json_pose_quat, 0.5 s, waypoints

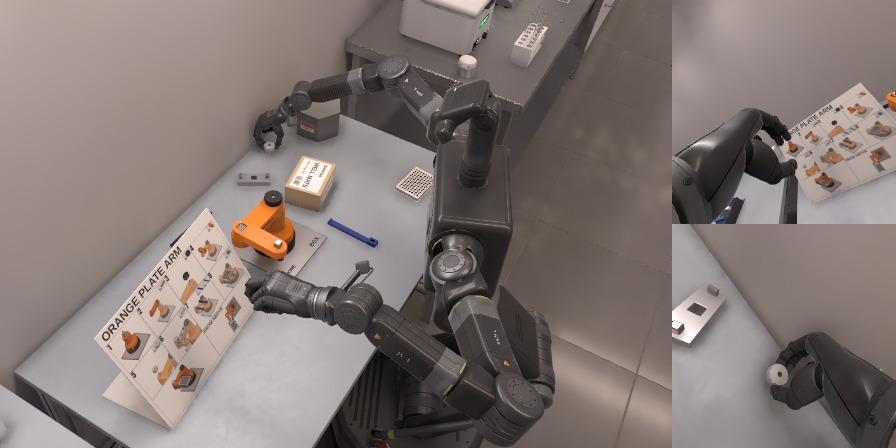R 581 -499 23, 0 0 -100, 100 4 0, 25, tips 15 22 124, 24 64 126, 6 60 125, -10 43 56, -22 42 51. L 400 368 373, 51 -14 -85, -82 22 -53, 30, tips 15 -24 124, 24 -69 126, 6 -69 125, -10 -40 66, -22 -40 59. Base. Camera 222 1128 1423, 5 -69 -73, -99 -14 7
{"right": {"position": [0.581, -0.499, 0.023], "rotation": [0.003, -0.694, -0.720, 0.000], "gripper": 0.025, "thumb": [0.015, 0.022, 0.124], "index": [0.024, 0.064, 0.126], "middle": [0.006, 0.060, 0.125], "ring": [-0.010, 0.043, 0.056], "little": [-0.022, 0.042, 0.051]}, "left": {"position": [0.400, 0.368, 0.373], "rotation": [0.169, -0.585, 0.763, -0.218], "gripper": 0.030, "thumb": [0.015, -0.024, 0.124], "index": [0.024, -0.069, 0.126], "middle": [0.006, -0.069, 0.125], "ring": [-0.010, -0.040, 0.066], "little": [-0.022, -0.040, 0.059]}, "base": [0.000, 0.000, 0.000]}

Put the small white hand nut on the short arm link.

{"right": {"position": [0.574, -0.411, 0.087], "rotation": [0.006, -0.603, -0.798, -0.001], "gripper": 0.010, "thumb": [0.016, 0.044, 0.119], "index": [0.022, 0.051, 0.121], "middle": [0.006, 0.052, 0.121], "ring": [-0.010, 0.044, 0.055], "little": [-0.021, 0.041, 0.052]}, "left": {"rotation": [0.169, -0.585, 0.763, -0.219], "thumb": [0.015, -0.024, 0.125]}}
